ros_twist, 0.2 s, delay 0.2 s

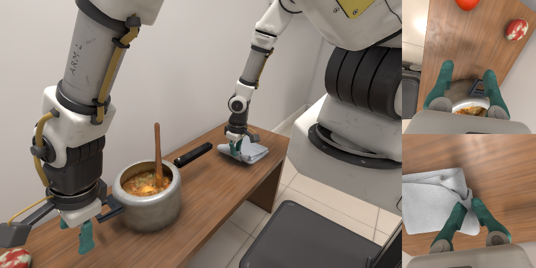R 388 -20 55, 0 -1 -100, 0 100 -1, 8. L 370 512 165, 17 18 -97, 98 7 19, 49. Camera 54 533 488, 59 -64 -49, -74 -67 -1

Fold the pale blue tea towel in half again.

right_twist: {linear: {x: 0.000, y: 0.035, z: -0.021}, angular: {x: 0.00, y: 0.00, z: 0.00}}
right_gripper: {position: 0.007}
left_twist: {linear: {x: 0.000, y: 0.000, z: 0.000}, angular: {x: 0.00, y: 0.00, z: 0.00}}
left_gripper: {position: 0.049}
